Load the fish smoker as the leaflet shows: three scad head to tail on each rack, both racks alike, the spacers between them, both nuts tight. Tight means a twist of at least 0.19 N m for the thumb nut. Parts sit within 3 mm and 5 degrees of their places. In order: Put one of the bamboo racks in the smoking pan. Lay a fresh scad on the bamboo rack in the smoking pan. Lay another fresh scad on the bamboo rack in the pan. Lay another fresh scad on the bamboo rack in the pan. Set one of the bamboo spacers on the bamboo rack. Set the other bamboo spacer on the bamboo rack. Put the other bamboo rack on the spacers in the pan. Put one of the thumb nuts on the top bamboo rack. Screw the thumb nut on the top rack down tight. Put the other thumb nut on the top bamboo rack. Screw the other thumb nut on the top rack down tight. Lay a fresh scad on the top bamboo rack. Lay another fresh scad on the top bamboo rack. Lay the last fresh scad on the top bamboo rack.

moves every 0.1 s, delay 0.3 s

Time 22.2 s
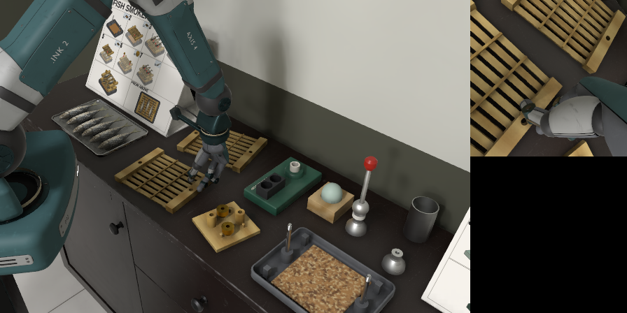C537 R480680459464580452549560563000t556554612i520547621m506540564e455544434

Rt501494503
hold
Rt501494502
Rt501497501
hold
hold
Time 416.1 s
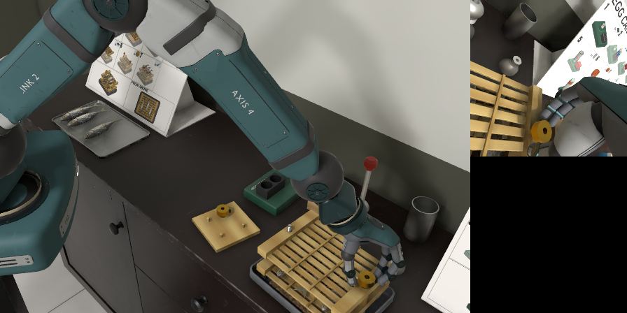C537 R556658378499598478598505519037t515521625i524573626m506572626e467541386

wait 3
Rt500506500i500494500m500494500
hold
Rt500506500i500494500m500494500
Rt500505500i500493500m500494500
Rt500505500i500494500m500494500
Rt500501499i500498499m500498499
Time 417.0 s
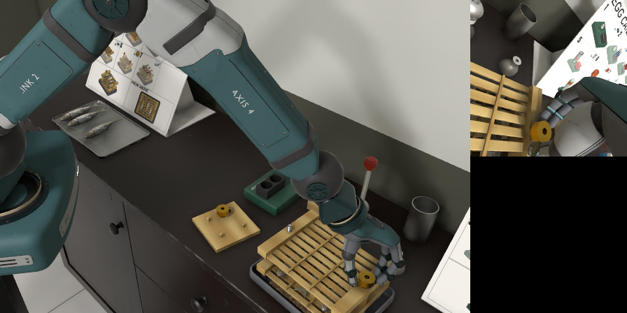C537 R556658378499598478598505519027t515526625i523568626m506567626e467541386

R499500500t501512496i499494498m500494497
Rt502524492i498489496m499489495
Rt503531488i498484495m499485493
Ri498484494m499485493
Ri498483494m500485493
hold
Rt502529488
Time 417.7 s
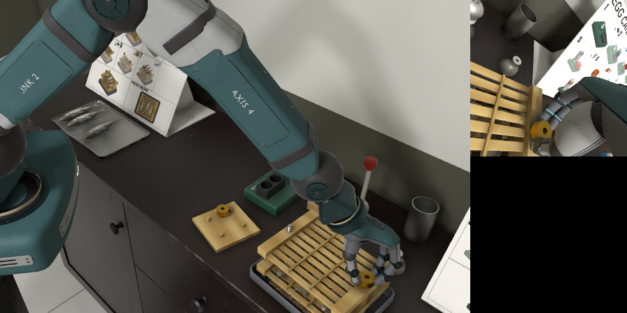C537 R556658378499598478598505519019t516530624i524564626m506564625e467541386

R500499501
hold
R500499501501501500500
R500499500502503501500
R500500500503504501500
R500500500504505501500
R500500500504506500500
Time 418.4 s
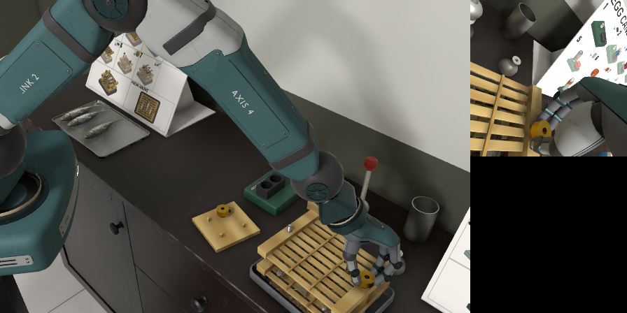C537 R556658378499598480598505517019t516530624i525564625m507564625e467541386

R501500500504506500500
R500500499504506501500
R500500499504506501500
R500500500503504500500
Rt506530488
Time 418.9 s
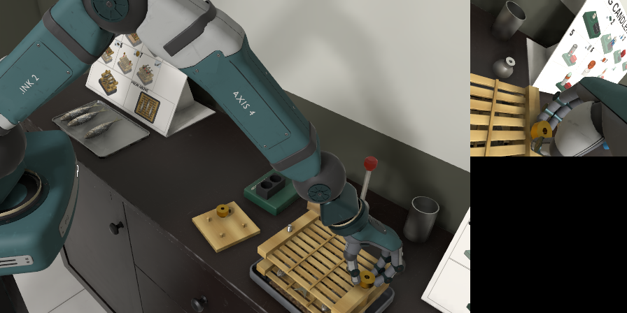C537 R556658378496599487600505507019t514529624i525563625m507564625e468542386

hold
hold
R500500499502502500500
R500500499503505500500
R500500499504506500500
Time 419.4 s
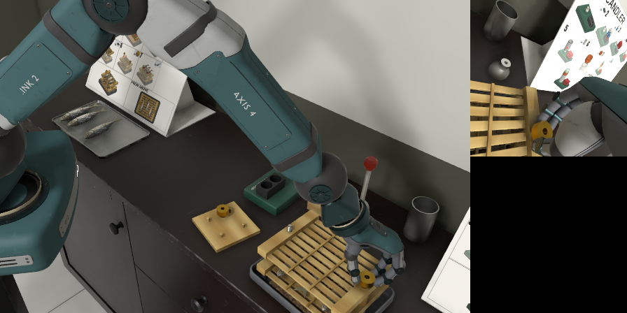C537 R556658378495599490600505502019t513529624i525563625m507564625e468542385

R500500499504506500500t508530488
R500499498504507500500
R500499498504507500500
R500499498504506500500
R500499498503505500500
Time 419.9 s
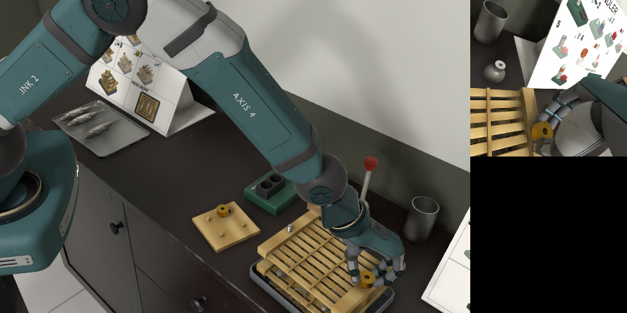C537 R556658378495600498600505492018t513530624i525562625m507564625e468542385

R500499499502503500500
Rt509531487
hold
hold
hold
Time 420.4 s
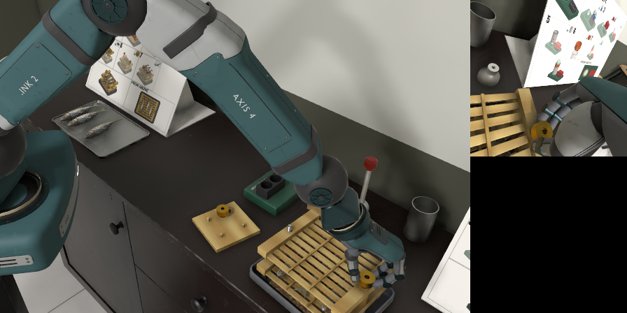C537 R556658378495600502599506485019t514530624i525562625m507564625e468542385

hold
R500499499
hold
Rt510531487i496485494
hold
hold
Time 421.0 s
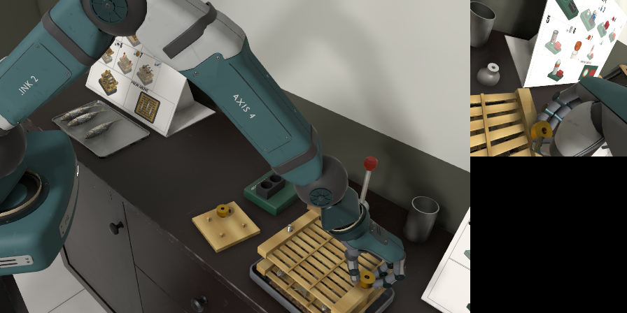C537 R556658378495600502599506485019t514530624i525562625m507564625e468542385

R500499499502503499500
R500499499503505499500
R500499499504506499500
R500499499504507499500
R500499499504507499500
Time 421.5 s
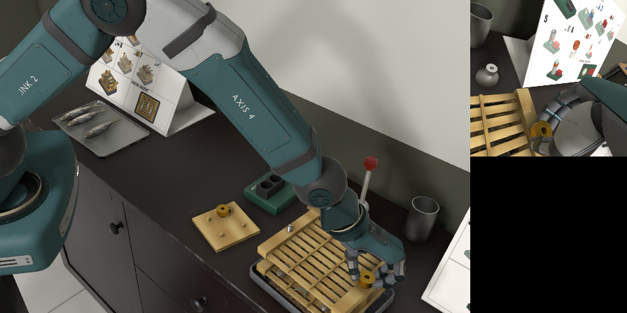C537 R556658378496600505598505482019t517529624i524563625m507563624e467542385

R500500499504507499500
R500500500504506499500
R500500500503505499500t506531487i497484494m499487495
R500500500502504499500
R500500500501502500500
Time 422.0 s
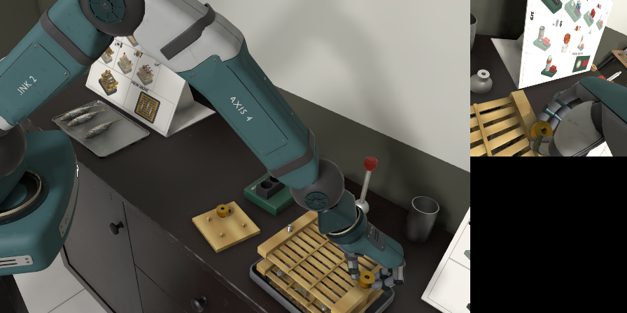C537 R556658378498599513595505471019t517529624i524563625m507563624e467541384

hold
hold
R500500500502502500500
R499500499503505499500
R499500499504506499500
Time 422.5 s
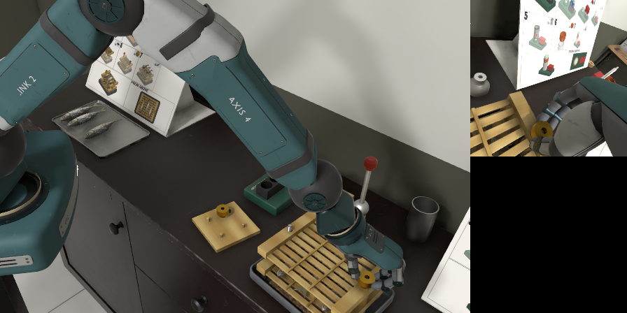C537 R556658378499599514595505468019t516529624i524563625m507563624e467541384

R499500499504506499500
R499500499504506498500
R499500499504507498500
R499501499505507498500
R499501499504507498500
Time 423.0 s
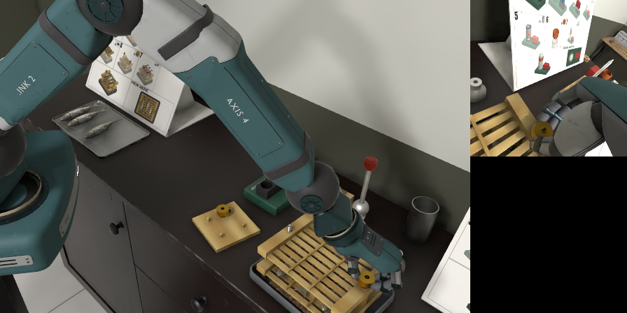C537 R556658378504598520591505459019t516529624i524563625m507563624e467541384

R499500499504506498500
R499500499504505499500
R499500499502503499500
hold
hold
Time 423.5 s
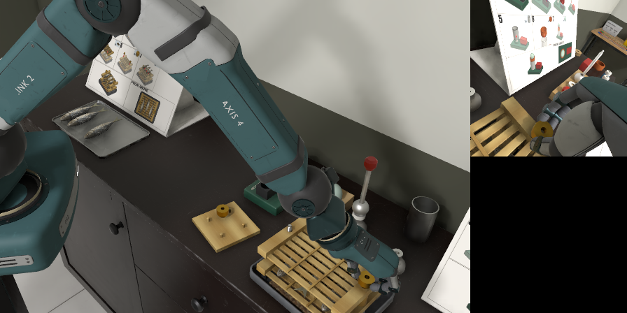C537 R556658378510596527586505450019t516529624i524563625m507564624e466541383

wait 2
Rt503516495i498492497m499493498
Rt500499500i500499500m500499500
Rt500498500i500502500m500502500
Rt500496500i500504500m500504500
Rt500493500i500508500m500508500
Rt500493500i500508500m500509500
Rt500496500i500505500m500504500
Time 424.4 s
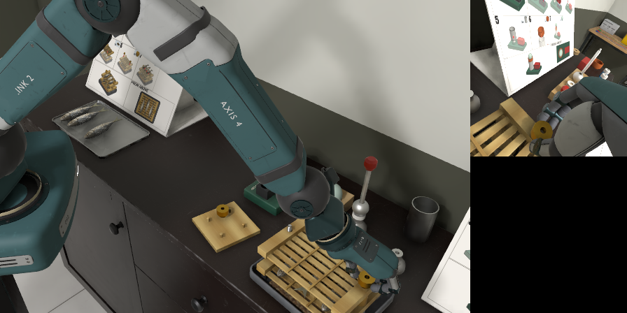C537 R556658378510596527586505449024t515527624i524566626m507566625e466541383

Rt500499500i500501500
R501500501499498501500t500501500
R501499501496494503500
R501498501494491504500
R501498501493489503500
